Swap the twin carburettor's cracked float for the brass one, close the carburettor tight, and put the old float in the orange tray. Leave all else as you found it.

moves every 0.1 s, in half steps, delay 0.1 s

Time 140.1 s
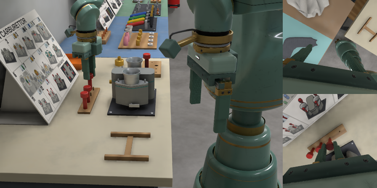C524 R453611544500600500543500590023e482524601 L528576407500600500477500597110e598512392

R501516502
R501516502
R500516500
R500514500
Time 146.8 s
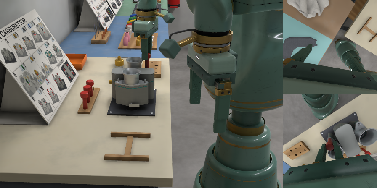C524 R501595549500600500485500401023e490538621 L528576407500600500477500597110e598512392

R503498500500394500500
R503498500500394500500
R503498500500394500500
R503498500500394500500
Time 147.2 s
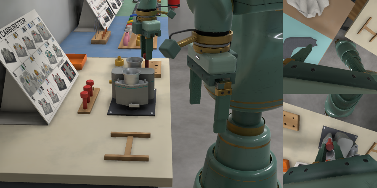C524 R501595549500600500568500427023e489532620 L528576407500600500477500597110e598512392

R503498500500394500500
R503498500500394500500
R503498500500394500500
R501498502500394500500
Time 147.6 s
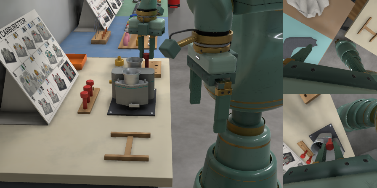C524 R501595549500600500599500488023e488526619 L528576407500600500477500597110e598512392

R501498502500394500500
R501498502500394500500
R501498502500394500500
R501498502500396500500
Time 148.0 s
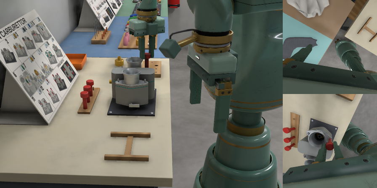C524 R501595549500600500571500571023e488520618 L528576407500600500477500597110e598512392

R500498500500394500500
R500498500500394500500
R500496500500394500500
R500496500500394500500
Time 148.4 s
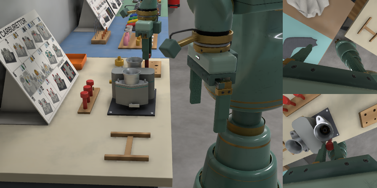C524 R501595549500600500508500600023e488515616 L528576407500600500477500597110e598512392

R501498502500394500500
R500498500500394500500
R500498500500396500500
R500498500500410500500
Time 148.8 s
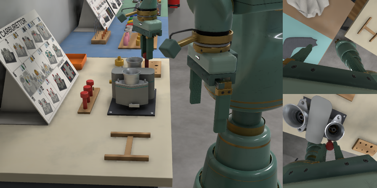C524 R501595550500600500435500576023e488509614 L528576407500600500477500597110e598512392

R502498499500426500500
R502498499500444500500
R500498500500460500500
R500498500500478500500
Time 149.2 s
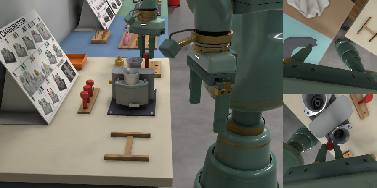C524 R501595550500600500408500540023e488506612 L528576407500600500477500597110e598512392

hold
hold
R502498499500500500514
R502498499500500500513
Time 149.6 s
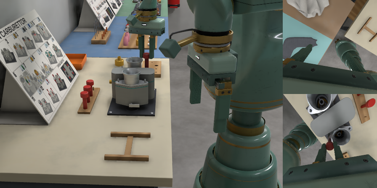C524 R501595550500600500407500537026e488506612 L528576407500600500477500597110e598512392

hold
hold
R501500502500504500500
R501500502500522500500
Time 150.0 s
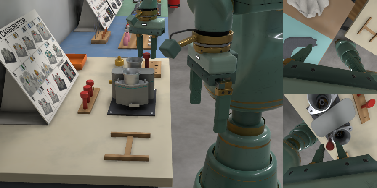C524 R501594549500600500408500540036e488506612 L528576407500600500477500597110e598512392

R500500500500546500500
R498500501500574500500
R498500501500594500500
R500500500500604500500
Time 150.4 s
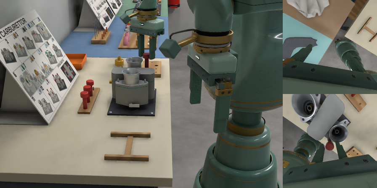C524 R501595550501600500446500584036e488510614 L528576407500600500477500597110e598512392

R502498499500606500500e499518508
R503498500500606500500
R503500500500604500500
R500500500500604500500
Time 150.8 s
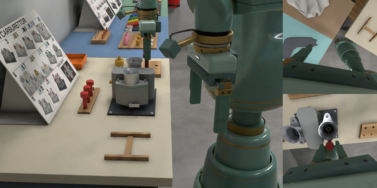C524 R502594549501600500513500599036e488514616 L528576407500600500477500597110e598512392

R500500500500606500500
R501500502500606500500
R501500502500604500500
R500500500501604502500
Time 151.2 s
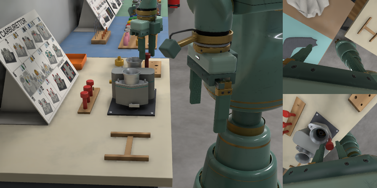C524 R502594549501600500580499560036e488520618 L528576407500600500477500597110e598512392

R500500500501606502500
R500500500498606501500
R501500502498606501500
R501500502500604500500
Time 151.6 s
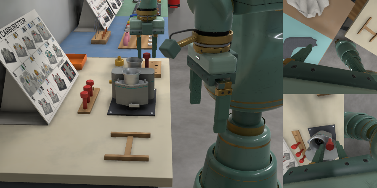C524 R501595549500600499599500484036e488527620 L528576407500600500477500597110e598512392

R500498500500604500500
R499498498500606500500
R502500499500606500500
R500500500500604500500
